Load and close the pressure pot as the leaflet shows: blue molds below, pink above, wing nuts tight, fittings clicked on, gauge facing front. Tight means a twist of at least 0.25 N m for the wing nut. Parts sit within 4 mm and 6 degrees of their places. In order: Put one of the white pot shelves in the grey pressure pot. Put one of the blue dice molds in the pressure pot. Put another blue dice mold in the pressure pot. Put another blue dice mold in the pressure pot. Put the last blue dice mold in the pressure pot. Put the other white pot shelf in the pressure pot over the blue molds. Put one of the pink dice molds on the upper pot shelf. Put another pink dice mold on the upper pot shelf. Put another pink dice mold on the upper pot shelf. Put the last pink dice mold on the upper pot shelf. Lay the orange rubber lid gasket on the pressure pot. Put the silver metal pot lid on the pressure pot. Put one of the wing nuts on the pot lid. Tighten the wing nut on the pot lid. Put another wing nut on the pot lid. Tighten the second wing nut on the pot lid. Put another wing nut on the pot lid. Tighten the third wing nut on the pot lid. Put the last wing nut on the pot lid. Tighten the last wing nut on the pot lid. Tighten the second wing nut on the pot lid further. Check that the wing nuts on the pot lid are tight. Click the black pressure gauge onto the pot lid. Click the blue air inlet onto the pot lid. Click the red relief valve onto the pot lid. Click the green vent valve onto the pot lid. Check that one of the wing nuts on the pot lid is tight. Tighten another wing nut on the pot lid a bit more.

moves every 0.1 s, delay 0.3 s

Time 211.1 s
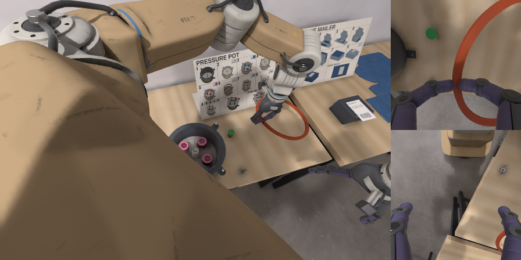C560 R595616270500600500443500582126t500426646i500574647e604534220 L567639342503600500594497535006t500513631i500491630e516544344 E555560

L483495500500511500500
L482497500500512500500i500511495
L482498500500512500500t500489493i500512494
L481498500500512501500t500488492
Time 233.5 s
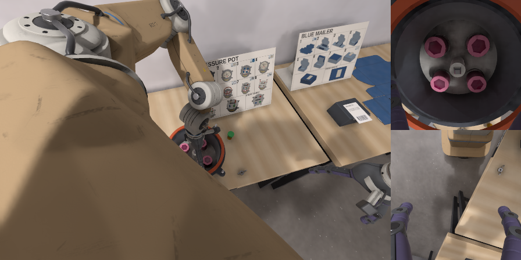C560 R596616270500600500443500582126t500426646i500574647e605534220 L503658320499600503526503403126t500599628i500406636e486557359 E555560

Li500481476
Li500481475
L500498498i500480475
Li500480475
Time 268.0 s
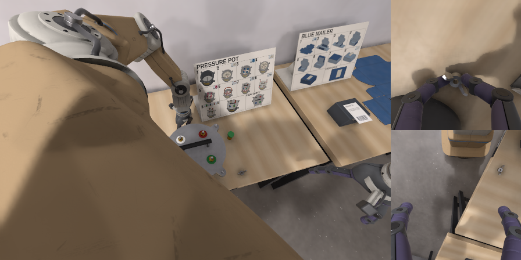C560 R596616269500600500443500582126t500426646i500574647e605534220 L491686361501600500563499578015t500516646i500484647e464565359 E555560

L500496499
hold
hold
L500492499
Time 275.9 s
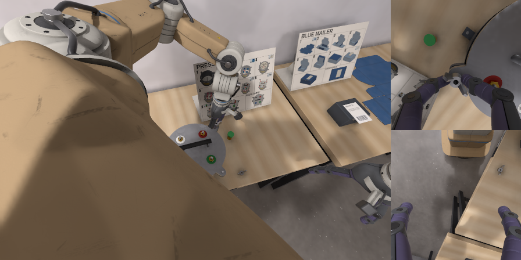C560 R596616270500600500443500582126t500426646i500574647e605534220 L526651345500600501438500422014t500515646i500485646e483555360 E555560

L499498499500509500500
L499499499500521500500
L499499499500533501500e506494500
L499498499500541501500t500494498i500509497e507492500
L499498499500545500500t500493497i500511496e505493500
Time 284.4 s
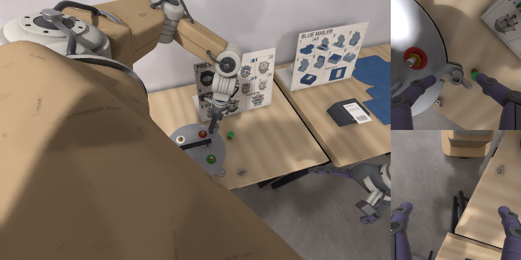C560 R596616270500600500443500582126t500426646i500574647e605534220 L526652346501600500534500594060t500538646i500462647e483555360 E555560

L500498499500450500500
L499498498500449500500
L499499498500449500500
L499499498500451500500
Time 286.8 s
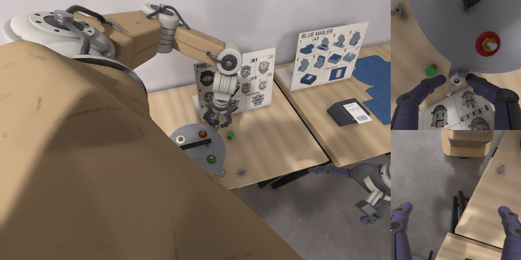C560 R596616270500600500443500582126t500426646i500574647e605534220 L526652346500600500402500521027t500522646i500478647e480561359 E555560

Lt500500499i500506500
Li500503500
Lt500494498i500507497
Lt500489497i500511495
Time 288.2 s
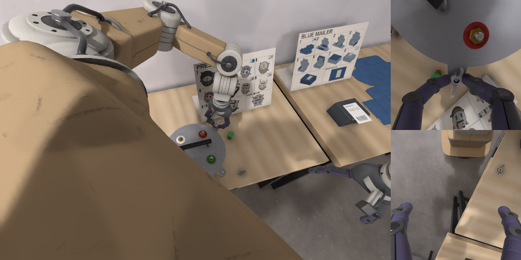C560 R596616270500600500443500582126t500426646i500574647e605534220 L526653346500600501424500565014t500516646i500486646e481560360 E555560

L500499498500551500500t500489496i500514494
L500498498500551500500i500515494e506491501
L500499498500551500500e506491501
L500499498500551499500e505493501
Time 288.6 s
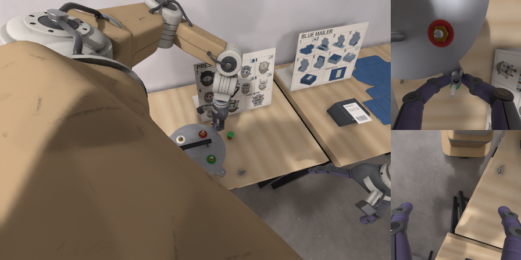C560 R596616270500600500443500582126t500426646i500574647e605534220 L526653346500600500488500599013t500516646i500486646e482557360 E555560

L501498498500552499500
L500499498500552500500
L500499497500550500500
L501498497500550500500
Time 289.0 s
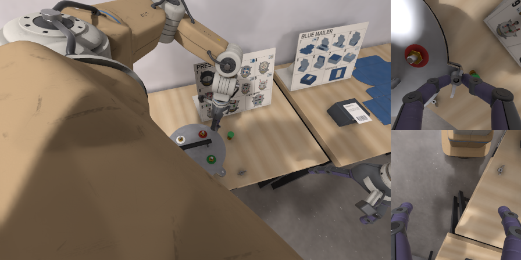C560 R596616269500600500443500582126t500426646i500574647e605534220 L526653346501600500561500579013t500516646i500486646e484554361 E555560

L501498498500551500500
L500499497500551500500
L500499497500551499500e507492499
L500499497500551499500
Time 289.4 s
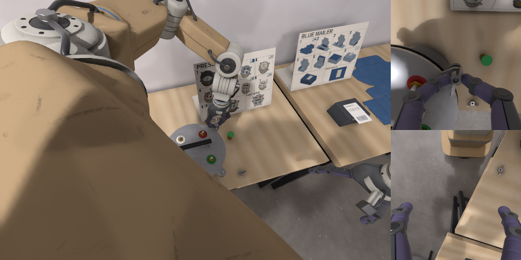C560 R596616269500600500443500582126t500426646i500574647e605534220 L526653346500600499597500526013t500515646i500485646e485552361 E555560

L500499498500551500500
L500499498500550500500
L500498498500550500500
L500498498500550500500
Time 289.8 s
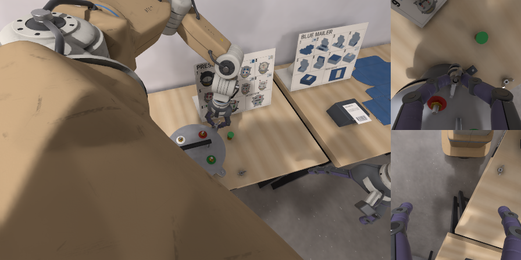C560 R596617269500600500443500582126t500426646i500574647e605535220 L526654346500600499583500444013t500515646i500485646e488549360 E555560

L500499498500549500500
L500499498500540500500
L500499498500529500500
L499499498500516500500
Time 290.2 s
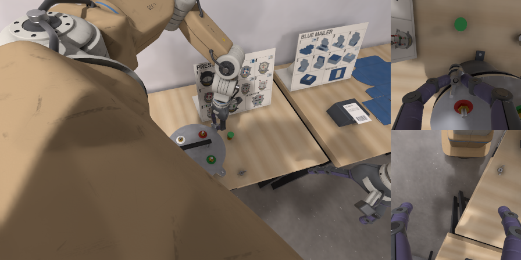C560 R596617269500600500443500582126t500426646i500574647e605535220 L526654346499600500523500403013t500515646i500485646e490546360 E555560

hold
hold
L500499498500492500500t500493497i500512495
L500498498500483500500t500497499i500504499
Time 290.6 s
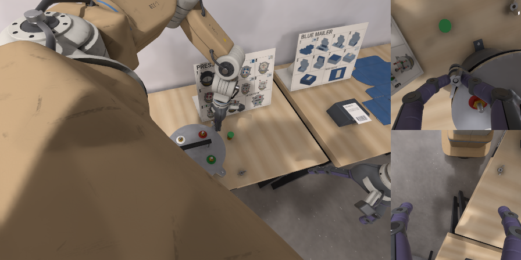C560 R596617270500600500443500582126t500426646i500574647e605535220 L526654346499600500496500400013t500515646i500485646e491545360 E555560

L500498498500469500500t500501500i500499500e499502500
L499497498500456500500t500503500i500497500e497504501
L499496499500451500500t500505500i500496500e496505501
L499495499500450500500t500517500i500484499
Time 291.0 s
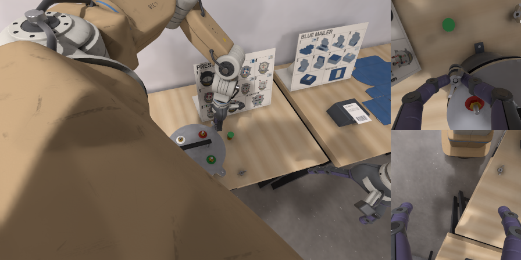C560 R596617269500600500443500582126t500426646i500574647e605535220 L526653346499600500521500402015t500516646i500484647e490545360 E555560

L500495498501450500500t500527500i500473499
L499496498501450500500t500525500i500472499
L500496498500449500500t500514499i500481499
L500496498500450500500t500505500i500494500
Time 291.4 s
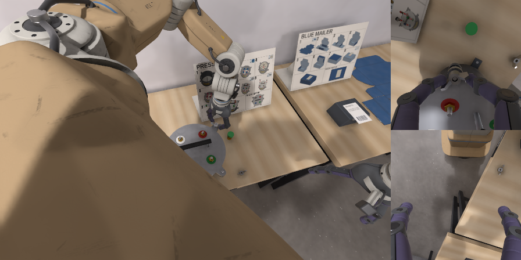C560 R596616270500600500443500582126t500426646i500574647e605534220 L526652346500600499582500442046t500532646i500469647e487547361 E555560

L500497499500450500500
L499498499500449500500i500502500
L499498499500450500500i500502500e500504499
L500498499500451500500
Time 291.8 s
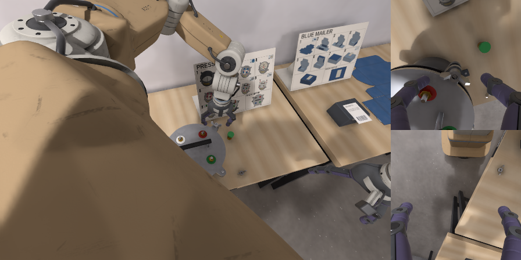C560 R596616270500600500443500582126t500426646i500574647e605534220 L526651345500600499599500515077t500546646i500453646e485550361 E555560

L500498499500450500500
L499499499500449501500
L499499499500449500500
L499499498500450500500
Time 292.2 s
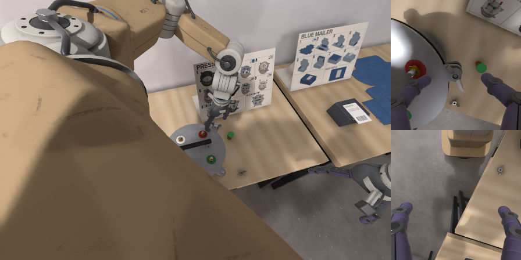C560 R596616270500600500443500582126t500426646i500574647e605534220 L526651346501600500563500578076t500547646i500454646e483553361 E555560

L500498498500450500500
L500498498500450500500
L499499498500449500500e502504499
L499499498500449500500
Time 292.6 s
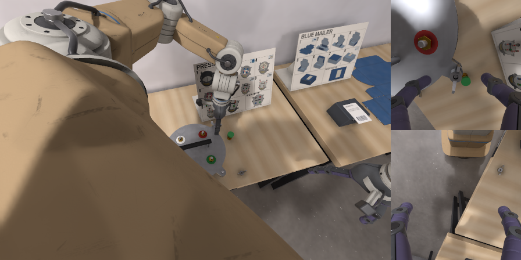C560 R596616270500600500443500582126t500426646i500574647e605534220 L527651346501600500492500600076t500547646i500454646e482556360 E555560

L500498498500449500500
L500498499500451500500
L499499498500450500500
L499499498500450500500e503501499
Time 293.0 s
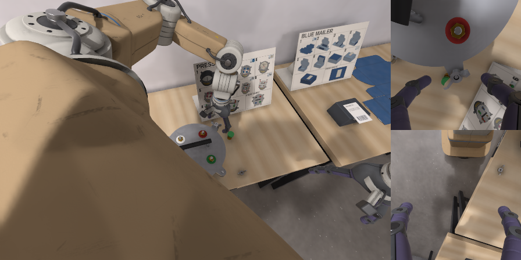C560 R596616270500600500443500582126t500426646i500574647e605534220 L526650346501600500426500567076t500547646i500454646e481557360 E555560

L500498499500450500500e504497500
L500498499500450500500e503500499
L500498498500451500500e502501499
L499499498500452500500e503499500
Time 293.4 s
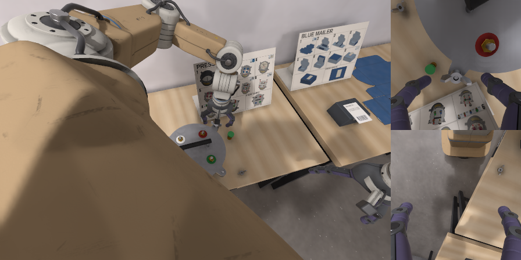C560 R596616270500600500443500582126t500426646i500574647e605534220 L526650346500600501400500497076t500547646i500454646e481558360 E555560

L499498498500460500500
L499498498500469500500
L499498498500483500500
L500499499500494500500
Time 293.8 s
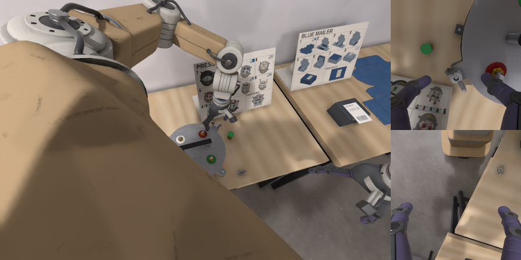C560 R596616270500600500443500582126t500426646i500574647e605534220 L526650346500600500424500435076t500547646i500454646e481558360 E555560

hold
L500498498
L500498499
L502498502
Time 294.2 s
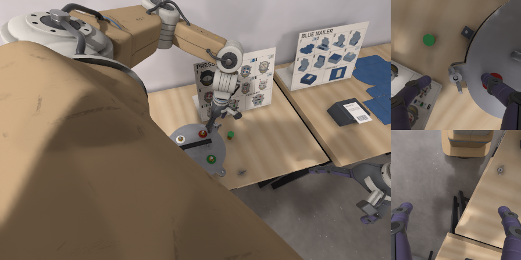C560 R596616270500600500443500582126t500426646i500574647e605534220 L526650346499600500436500423076t500547646i500454646e480559360 E555560

L505498506
L506498508
L505498509
L502498509
L500498509
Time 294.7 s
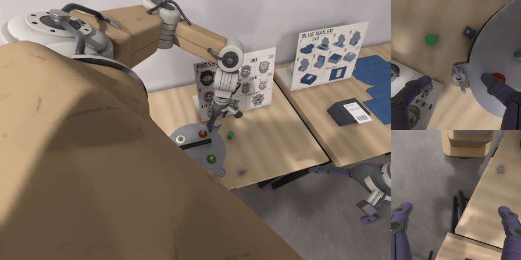C560 R596616270500600500443500582126t500426646i500574647e605534220 L528650348499600500435500424076t500547646i500454646e482559360 E555560

L498499510
L498499511
L500498511
L503498511
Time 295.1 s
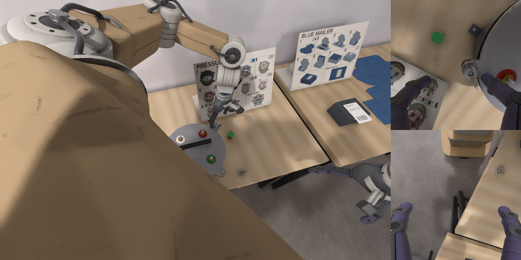C560 R596616270500600500443500582126t500426646i500574647e605534220 L529650352499600500435499424076t500547646i500454646e481558360 E555560

L507498509t500497499
L509497508
L511497505t500495500
L512498501t500494500
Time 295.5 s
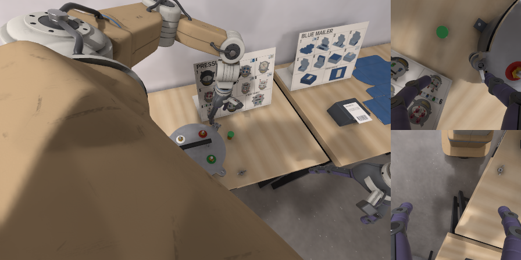C560 R596616270500600500443500582126t500426646i500574647e605534220 L529650358499600500435499424078t500549646i500454646e482557360 E555560

L513498498t500494500
L513498495t500494500
L511498492
L509498489
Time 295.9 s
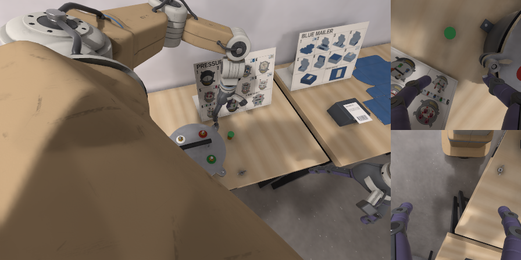C560 R596616270500600500443500582126t500426646i500574647e605534220 L534650360499600500435499424076t500547646i500454646e487557358 E555560

L506499487
L503499484t500501500
L498499484t500503500
L495499485
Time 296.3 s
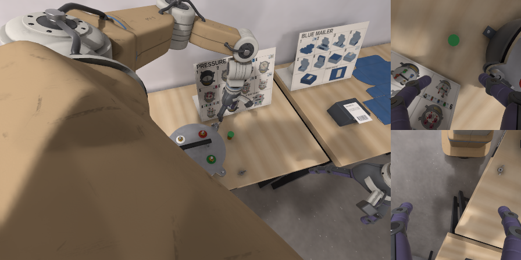C560 R596616269500600500443500582126t500426646i500574647e605534220 L539650357500600500435500424071t500542646i500454646e491558357 E555560

L492498487t500505500
L491498489t500505501
L489498492t500506501e495498502
L487498495t500506500
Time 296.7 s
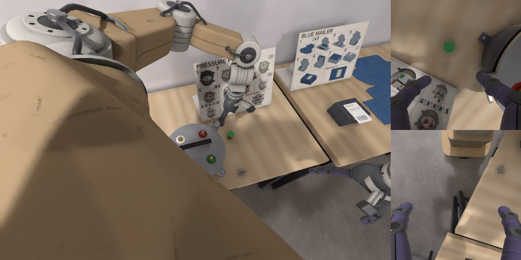C560 R595616269500600500443500582126t500426646i500574647e604534220 L538650351500600500435500424071t500542646i500454646e489559357 E555560

L485499499t500506500
L485499502
L487499505
L490499507
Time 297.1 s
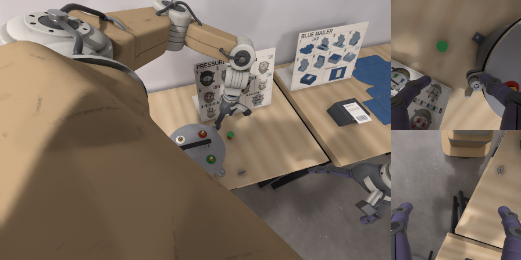C560 R595616270500600500443500582126t500426646i500574647e604534220 L533651349500600500435500424074t500545646i500454646e485559359 E555560

L493499509
L495499511t500499499
L499498512
L503498512t500497500
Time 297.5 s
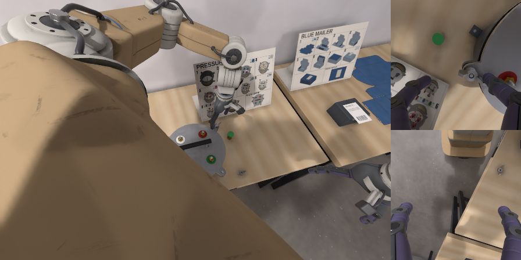C560 R595616270500600500443500582126t500426646i500574647e605534220 L529651351500600500436500424078t500549646i500454646e482559360 E555560

L506498510t500496500
L509498508t500494500
L511498506
L513497502t500493500
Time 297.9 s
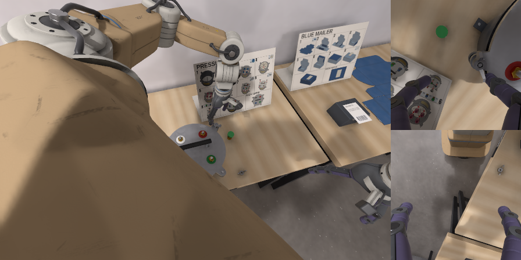C560 R596616270500600500443500582126t500426646i500574647e605534220 L529651357499600500436499424080t500551646i500454646e482558360 E555560

L514497498t500493500
L514497495
L512498492t500495500
L510498489
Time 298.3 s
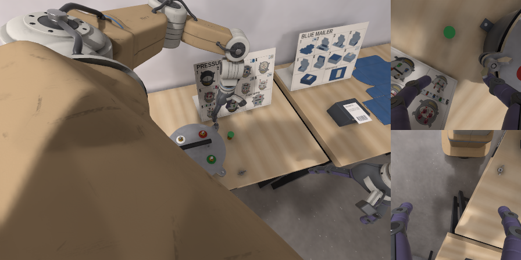C560 R596616270500600500443500582126t500426646i500574647e605534220 L534651360499600500435499424077t500548646i500454646e487558358 E555560

L506499487t500499501
L503499485t500501501
L499499485t500503501
L495499486t500504500
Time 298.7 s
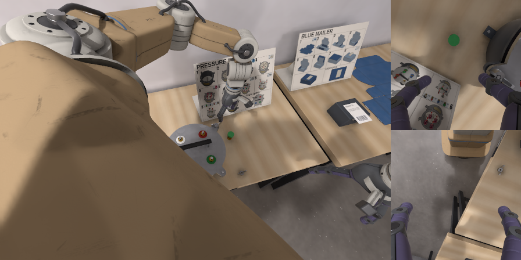C560 R596616269500600500443500582126t500426646i500574647e605534220 L539651357500600500435500424070t500541646i500454646e491558357 E555560

L492499487t500505500
L490499488t500506500
L488499491t500506500
L487499494t500507499
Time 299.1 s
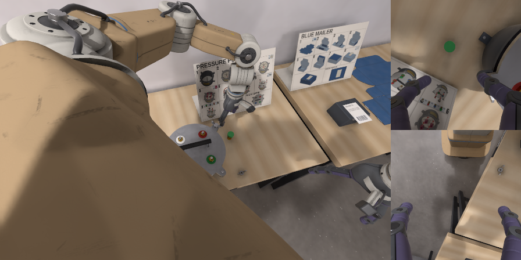C560 R595616269500600500443500582126t500426646i500574647e604534220 L538651352499600500435500424070t500541646i500454646e489560357 E555560

L486499498
L486499502t500505499e492496504
L487499505t500504500
L489498507
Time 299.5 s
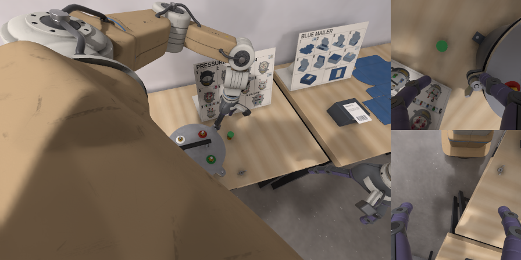C560 R595616269500600500443500582126t500426646i500574647e604534220 L533651349500600500435500424075t500546646i500454646e485560358 E555560

L492498508
L497498507t500499500
L499498504t500497500
Lt500495500
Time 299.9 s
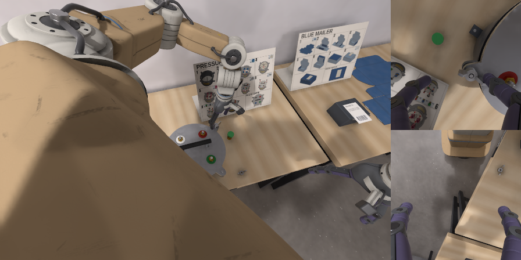C560 R595616270500600500443500582126t500426646i500574647e605534220 L528651352499600500435500424080t500551646i500454646e481559360 E555560

Lt500494501
Lt500494501
Lt500494500
Lt500494500
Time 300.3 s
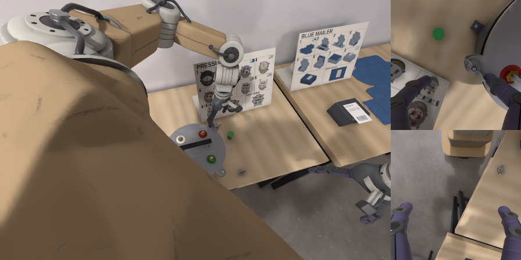C560 R596616270500600500443500582126t500426646i500574647e605534220 L528651354499600500436500424080t500550646i500454646e481558360 E555560

Lt500494500
hold
L500498500t500496500
L500498504t500496500
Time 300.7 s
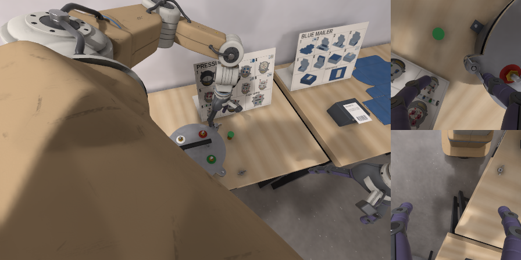C560 R596616270500600500443500582126t500426646i500574647e605534220 L528651354499600500435500424076t500547646i500454646e481558360 E555560

L501498507
L503498509
L506498509
L508498508
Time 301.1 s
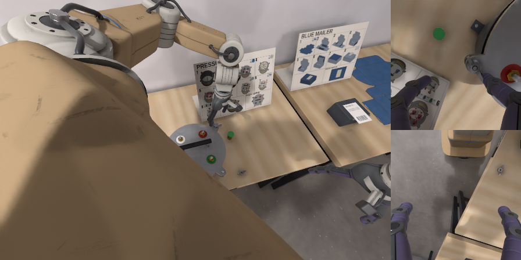C560 R596616270500600500443500582126t500426646i500574647e605534220 L528651355499600500435499424075t500546646i500454646e481558360 E555560

L509498506
L511498503
L513498500
L513498496
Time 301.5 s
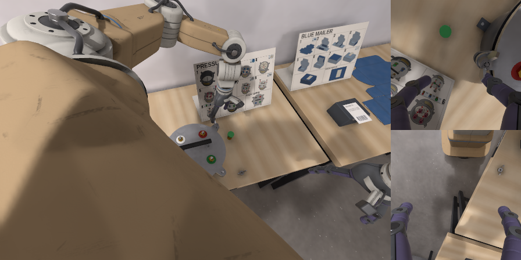C560 R596616270500600500443500582126t500426646i500574647e605534220 L531651359499600500435499424075t500546646i500454646e484558359 E555560

L511499493
L509499490
L507499487t500500499
L504499485
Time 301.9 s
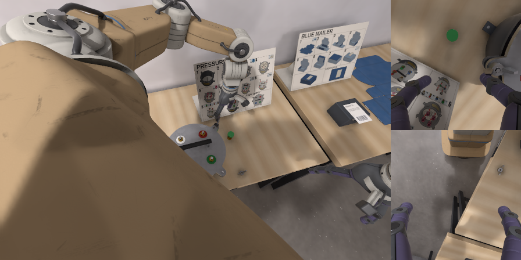C560 R596616269500600500443500582126t500426646i500574647e605534220 L536651359499600500435499424073t500544646i500454646e489558357 E555560

L500499485t500503499
L496499485t500504500
L493499486
L491498488t500505501
